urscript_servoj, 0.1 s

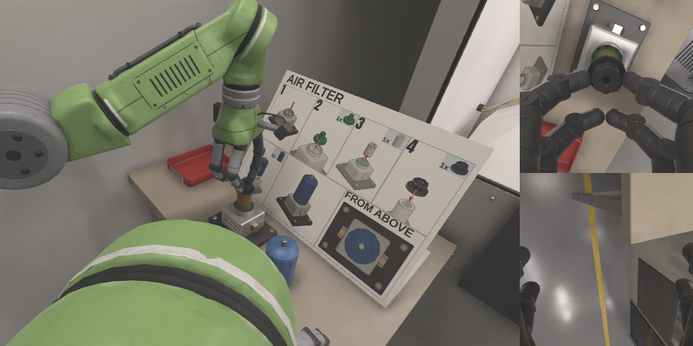R joints -13 -41 65 91 142 115 142, 442 -117 998, 34 8 -94, 92 21 34, 126, tips 18 -74 147, 18 74 147, -18 74 147, -18 -74 147. L joints 4 8 38 70 110 159 142, 540 230 1007, 0 1 -100, -81 -59 0, 25, tips 19 20 147, 18 -21 147, -18 -9 143, -18 7 143. Torso joints 823. Base. Camera 359 -178 1338, 40 71 -58, 90 -43 8
servoj([-0.2185, -0.7207, 1.1277, 1.5846, 2.4762, 2.0083, 2.4705]) # right
rq_move(0) # right
set_thumb([0.018, -0.074, 0.147]) # right
set_index([0.018, 0.074, 0.147]) # right
set_middle([-0.018, 0.074, 0.147]) # right
set_ring([-0.018, -0.074, 0.147]) # right
servoj([0.0686, 0.1426, 0.6714, 1.2272, 1.9147, 2.7803, 2.4803]) # left
rq_move(205) # left
set_thumb([0.019, 0.020, 0.147]) # left
set_index([0.018, -0.021, 0.147]) # left
set_middle([-0.018, -0.009, 0.143]) # left
set_ring([-0.018, 0.007, 0.143]) # left
set_torso([0.823])
set_base([0.000, 0.000, 0.0000])

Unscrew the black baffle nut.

servoj([-0.2183, -0.7209, 1.1290, 1.5838, 2.4756, 2.0099, 2.4696]) # right
servoj([0.0733, 0.1415, 0.7106, 1.1680, 1.9773, 2.7111, 2.1890]) # left
rq_move(190) # left
set_thumb([0.019, 0.024, 0.147]) # left
set_index([0.018, -0.024, 0.146]) # left
set_middle([-0.018, -0.019, 0.145]) # left
set_ring([-0.018, 0.019, 0.145]) # left
set_base([0.000, 0.000, -0.0003])
